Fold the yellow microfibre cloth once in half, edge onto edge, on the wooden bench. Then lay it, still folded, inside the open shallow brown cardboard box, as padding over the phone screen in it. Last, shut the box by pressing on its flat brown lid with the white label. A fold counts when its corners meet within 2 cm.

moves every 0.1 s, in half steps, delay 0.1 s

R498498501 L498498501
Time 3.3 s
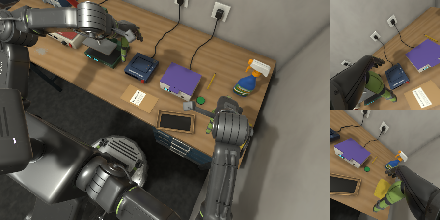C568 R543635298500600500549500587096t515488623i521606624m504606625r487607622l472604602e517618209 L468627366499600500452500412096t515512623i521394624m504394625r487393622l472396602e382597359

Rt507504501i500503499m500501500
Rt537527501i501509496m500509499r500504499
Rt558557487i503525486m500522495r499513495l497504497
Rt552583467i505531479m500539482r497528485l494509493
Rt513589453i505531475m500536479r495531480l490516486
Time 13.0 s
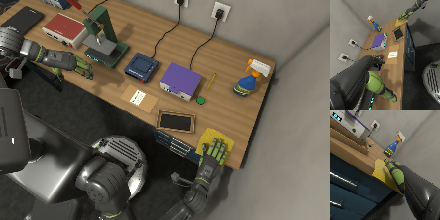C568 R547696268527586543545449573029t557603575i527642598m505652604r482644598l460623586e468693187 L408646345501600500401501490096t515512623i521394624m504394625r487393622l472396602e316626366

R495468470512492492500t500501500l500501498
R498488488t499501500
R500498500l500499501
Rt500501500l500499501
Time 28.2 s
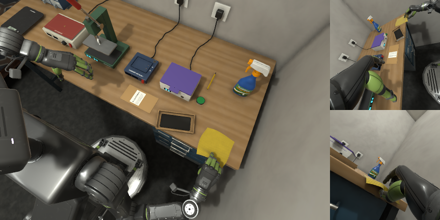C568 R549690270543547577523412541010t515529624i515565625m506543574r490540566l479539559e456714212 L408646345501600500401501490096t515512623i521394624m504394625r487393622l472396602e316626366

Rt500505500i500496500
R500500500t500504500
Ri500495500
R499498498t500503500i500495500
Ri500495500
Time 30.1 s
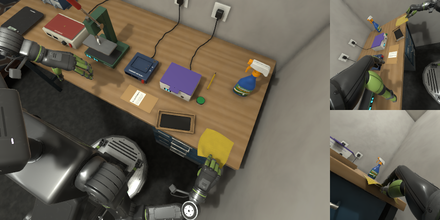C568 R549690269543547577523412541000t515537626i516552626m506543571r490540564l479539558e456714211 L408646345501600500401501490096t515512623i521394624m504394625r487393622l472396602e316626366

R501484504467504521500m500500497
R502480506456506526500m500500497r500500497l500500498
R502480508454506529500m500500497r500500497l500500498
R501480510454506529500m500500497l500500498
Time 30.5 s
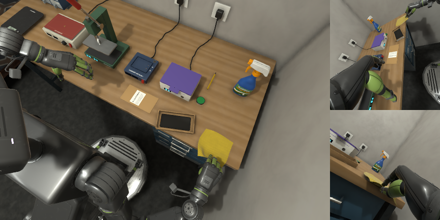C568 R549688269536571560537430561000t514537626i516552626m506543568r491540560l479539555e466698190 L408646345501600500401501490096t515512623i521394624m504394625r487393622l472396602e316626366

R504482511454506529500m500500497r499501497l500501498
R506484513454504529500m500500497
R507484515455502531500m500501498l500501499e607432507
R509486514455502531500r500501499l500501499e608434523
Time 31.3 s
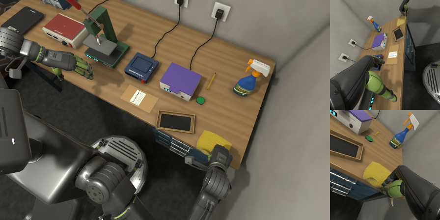C568 R550683271497600496555505583000t515537626i516552626m506545563r490542556l478541551e509663195 L408646345501600500401501490096t515512623i521394624m504394625r487393622l472396602e316626366

R521492535454500529500r500501499
R524494545460498525500
R528496552469498520500
R530504551483500512500
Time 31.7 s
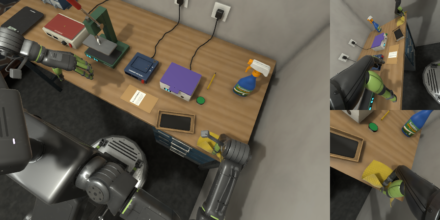C568 R554682277479592468551538577000t515537626i517552626m506545563r490543556l478542551e521646207 L408646345501600500401501490096t515512623i521394624m504394625r487393622l472396602e316626366

R530508549e519450555
R528514544e514460546
R524514537e510470539
R513510521
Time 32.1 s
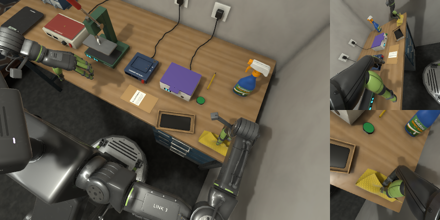C568 R561684288474588461548547574000t514537626i517552626m506545563r490543556l478542551e527632224 L408646345501600500401501490096t515512623i521394624m504394625r487393622l472396602e316626366

hold
R498498501
hold
hold
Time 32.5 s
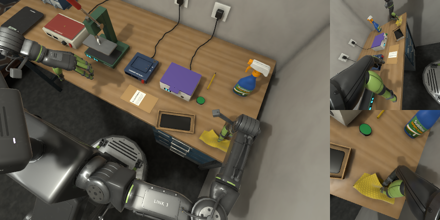C568 R562685290474588461549547574000t514537626i517552626m506545563r490543556l478542551e527632224 L408646345501600500401501490096t515512623i521394624m504394625r487393622l472396602e316626366

hold
R498496501
R498494499
hold
hold
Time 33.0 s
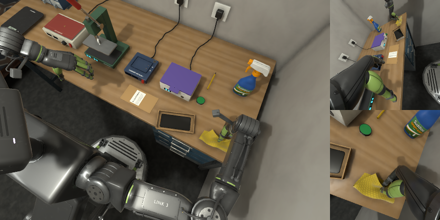C568 R562685289474588461549547574000t514537626i517552626m506545563r490543556l478542551e527632224 L408646345501600500401501490096t515512623i521394624m504394625r487393622l472396602e316626366

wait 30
R495504504500496500500
R494512508500492500500
R494514508500490500500
R496512507500492500500
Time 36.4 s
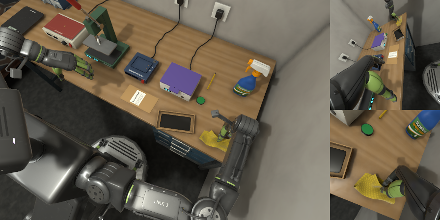C568 R562687290476588460546547576000t514537626i517552626m506545563r490543556l478542551e527632225 L408646345501600500401501490096t515512623i521394624m504394625r487393622l472396602e316626366

R497508505
hold
R498500501
hold
R498498499
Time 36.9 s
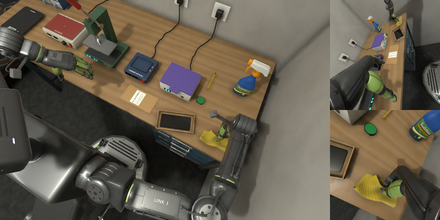C568 R562688291477588459543547577000t514537625i516552626m506545563r490543556l478542551e528632226 L408646345501600500401501490096t515512623i521394624m504394625r487393622l472396602e316626366

R495488497501500498500
R492476494505500496500
R488476489505498496500
R483484484
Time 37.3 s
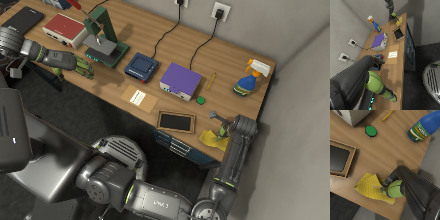C568 R560685290479590461544544578000t514537625i517552626m506545563r490543556l478542551e527633222 L408646345501600500401501490096t515512623i521394624m504394625r487393622l472396602e316626366

R485496486498498501500
R491508492
R496518499497498503500
R499520502495500504500
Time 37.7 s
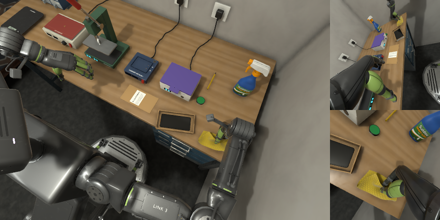C568 R558686288479589460543545578000t514537625i517552626m506545563r490543556l478542551e526635220 L408646345501600500401501490096t515512623i521394624m504394625r487393622l472396602e316626366

R499512504496500501500
hold
hold
hold
R500498500
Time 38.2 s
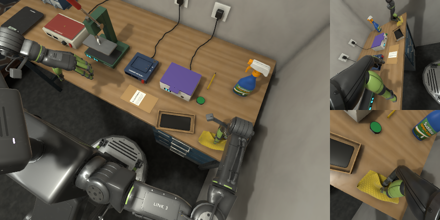C568 R558688288478588458542547578000t514537625i517552626m506545563r490543556l478542551e527634222 L408646345501600500401501490096t515512623i521394624m504394625r487393622l472396602e316626366

Rt502512496i502491497m500500501r500500501l500500501
Rt501504498i500499499m500499505r500498503l501498502
R498496501t501496499i498511501m500501507r500498506l501498505
Rt501494499i498514501m500499509r500498509l501498507
Rt501494499i498517500m500499508l500499506
R500496500m500499504
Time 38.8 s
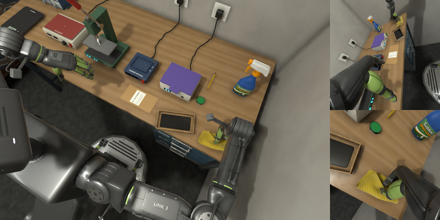C568 R558688288478588459542547578002t515533624i516556626m506544571r490540563l479539557e527634221 L408646345501600500401501490096t515512623i521394624m504394625r487393622l472396602e316626366

R500496500t500498500i499510498m500500502r500500502l500500502
Ri499507498
R498498501i499505499
R498496501
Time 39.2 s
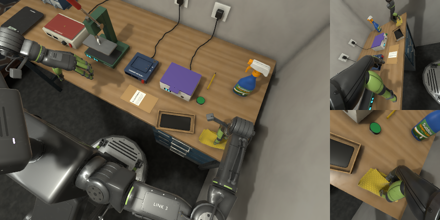C568 R558687288478588459542547578010t515530624i515566624m506544574r490540566l479539559e527634222 L408646345501600500401501490096t515512623i521394624m504394625r487393622l472396602e316626366

Ri500501501
Ri500500502
Ri500499502
Ri500498502
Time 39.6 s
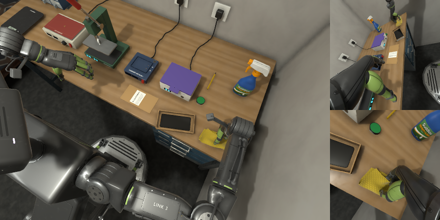C568 R558687288478588459542547578011t515530624i515567624m506544574r490540566l479539560e527634222 L408646345501600500401501490096t515512623i521394624m504394625r487393622l472396602e316626366

hold
Ri500498501
hold
R501494504i499499500
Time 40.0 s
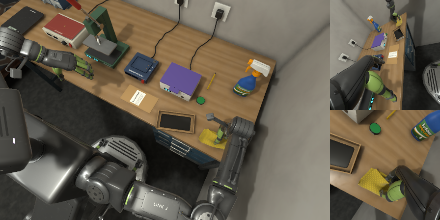C568 R558687288478588459542547578009t515530624i515564626m506544574r490540566l479539560e527634222 L408646345501600500401501490096t515512623i521394624m504394625r487393622l472396602e316626366

R503486510
R507474517
R508466520i500500499
R502462508507500496500
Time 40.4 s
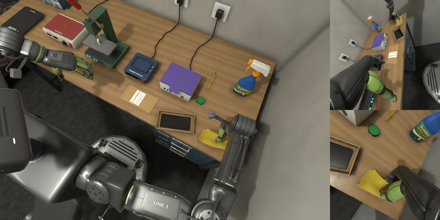C568 R560683290478588458542547578009t515530624i515564626m506544574r490540566l479539560e527630225 L408646345501600500401501490096t515512623i521394624m504394625r487393622l472396602e316626366

R487464479522498489500
R474472449535498483500
R464484430542498479500
R458494423543498476500e427666405
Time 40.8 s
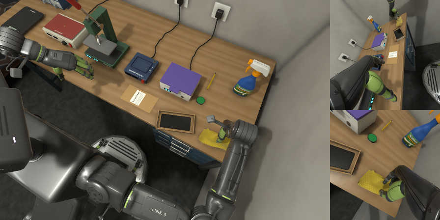C568 R557677285487596476545528585009t515530624i515563625m506544574r490540566l479539560e521649207 L408646345501600500401501490096t515512623i521394624m504394625r487393622l472396602e316626366

R458496423543498476500e412658431
R461498428538498480500
R470498442529498485500
R481498464518498490500
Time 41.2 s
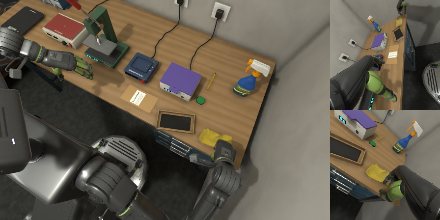C568 R549677270503600507545492589009t515530624i515563625m506544574r490540566l479539560e502679197 L408646345501600500401501490096t515512623i521394624m504394625r487393622l472396602e316626366

R491500486
R498500499500500500500
hold
hold
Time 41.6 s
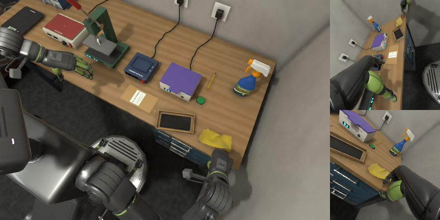C568 R548677267506599512544486589009t515530624i515563625m506544574r490540566l479539560e499682196 L408646345501600500401501490096t515512623i521394624m504394625r487393622l472396602e316626366

hold
hold
R501500504
hold
hold
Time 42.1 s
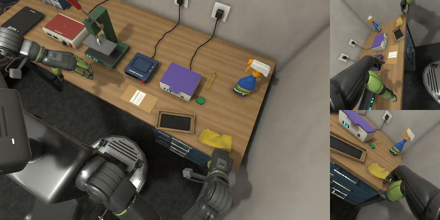C568 R548677267506599512544486589009t515530624i515563625m506544574r490540566l479539560e500681196 L408646345501600500401501490096t515512623i521394624m504394625r487393622l472396602e316626366

hold
Rt504502500i500504501m500499501
R499498502t527513497i499521502m499502517r500499505l500500501
Rt546532485i500551493m497527544r498509534l500499513
Rt546548469i508566479m495579545r494551554l493522540
Rt523556457i508556473m496606510r492596532l483565538
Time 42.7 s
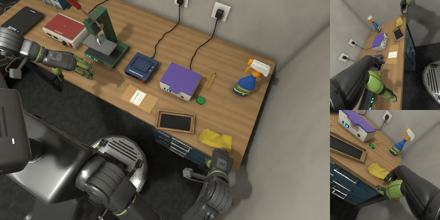C568 R548677267506599512544486589010t540541622i514584627m505546593r490539575l479538562e500681196 L408646345501600500401501490096t515512623i521394624m504394625r487393622l472396602e316626366

Rt496548461i508529481m501584485r494596499l479579515
Rt490528477i506511491r498560477l486562490
Rt494511490i505506494m503510491r500520484l496528483
Rt494503499i503505495m501503497r500505494l501509491
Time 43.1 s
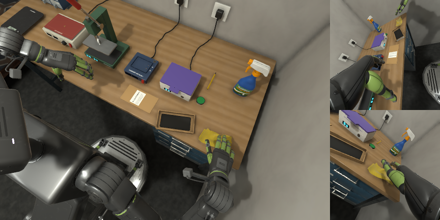C568 R548677267506599512544486589029t561600576i524639602m504651605r482639603l459613595e500681196 L408646345501600500401501490096t515512623i521394624m504394625r487393622l472396602e316626366

R500510506505498496500t496502500m500501498l501504495
R504530513513496494500
R506552521520496490500
R510570526528496487500m500499500
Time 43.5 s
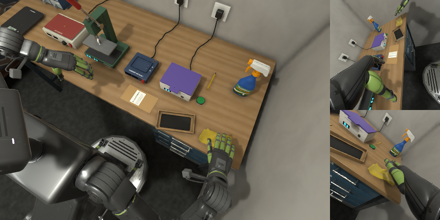C568 R548680269508598517543481589029t556604575i527643597m504652605r483644598l460622586e497685196 L408646345501600500401501490096t515512623i521394624m504394625r487393622l472396602e316626366

R511578528531494486500m500499500
R510578526528494487500m500503496
R506564519520496490500m500505494
R503544510511498495500
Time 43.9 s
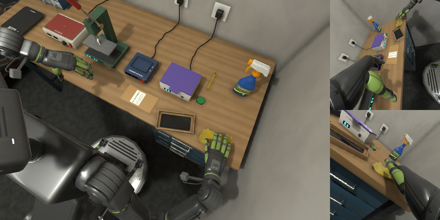C568 R551696275516592537536460584027t556604575i527644597m504648609r483644597l460623585e483700201 L408646345501600500401501490096t515512623i521394624m504394625r487393622l472396602e316626366

R501532504
R499526502
R500520500m500499500
R500520500m500503496
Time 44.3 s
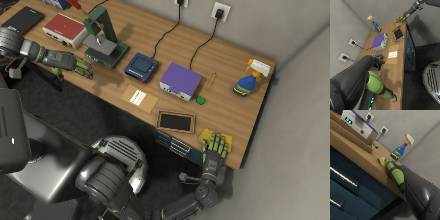C568 R551705277517589542534455582028t556604575i527644597m504650606r483644597l460623585e477705203 L408646345501600500401501490096t515512623i521394624m504394625r487393622l472396602e316626366

R499518502m500500499
Rm500500499
R501508502m500500499
Rm500500498
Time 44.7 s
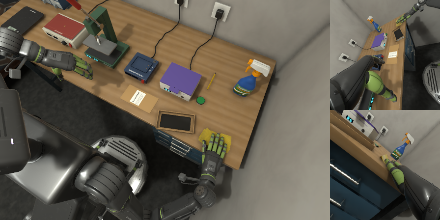C568 R551707277519588543534453581030t556604574i527644597m504653603r482645597l460623585e476706204 L407646345501600500401501490096t515512623i521394624m504394625r487393622l472396602e316626366

Rm500500498
R501498502m500500497
R501482502i500499501m500500497l499500500
R506462505492498502500m500501495
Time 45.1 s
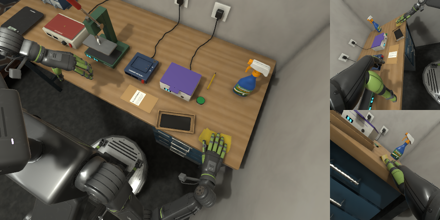C568 R551705277518589543534454582029t556604574i527644597m504653601r482645597l460623585e477705203 L408646345501600500401501490096t515512623i521394624m504394625r487393622l472396602e316626366

R515446508487496504500m500501499
R530440516479492506500m500499503
R546438526469486509500l501500500
R553438530462482512500
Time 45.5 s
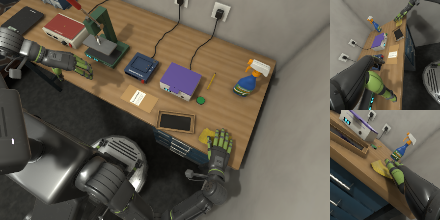C568 R557694279511595529530469590029t556604574i527643597m504653601r482645597l460623585e496692202 L408646345501600500401501490096t515512623i521394624m504394625r487393622l472396602e316626366

R555436529460482512500m500500501
R548442527464484511500
R538452522473488508500
R525468513483494505500
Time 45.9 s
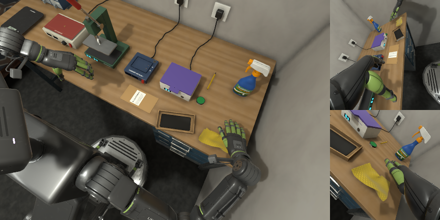C568 R568682283500600503521497598029t556604574i527643597m504653602r482645597l460623585e518664208 L408646345501600500401501490096t515512623i521394624m504394625r487393622l472396602e316626366

R510484505
hold
hold
hold
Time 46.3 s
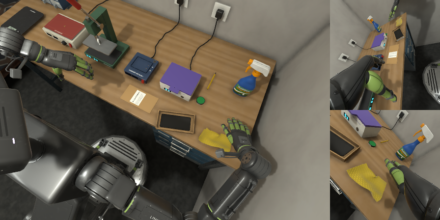C568 R569681284499600500520500598029t556604574i527643597m504653602r482645597l460623585e520659209 L408646345501600500401501490096t515512623i521394624m504394625r487393622l472396602e316626366

Rt510493504i498496505m500495505r500499502
Rt522470519i494485515m499456523r501479516l500492508
Rt516439537i491474521m500409509r504426519l506458520
Rt484415546i491472519m502401472r507400485l515424502
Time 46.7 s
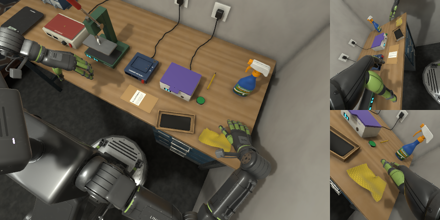C568 R569681284500600500520500598028t571589584i523635606m504629619r483634608l461619589e520659208 L408646345501600500401501490096t515512623i521394624m504394625r487393622l472396602e316626366

Rt445411533i494476513m503434450r506420456l517428472
Rt443437515r504464453l507455460
Rt466467500i499493503r501494477l505488471
Rt488487497m500499496r501498492l504499488
